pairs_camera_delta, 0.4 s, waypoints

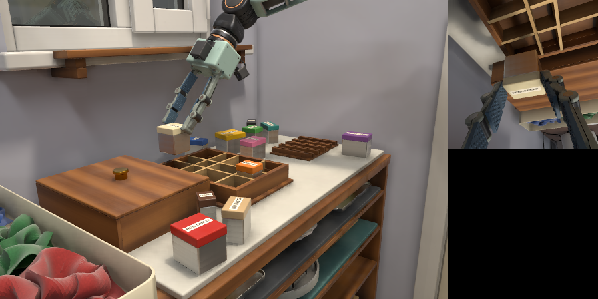R -94 -63 787, -46 88 -11, 69 28 -67, 53. Camera 1080, -3 -96 -27

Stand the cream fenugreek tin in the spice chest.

position x=+0 y=+5 z=-2 rotation rx=+0.0 ry=-2.1 rz=-0.1 grip=-11
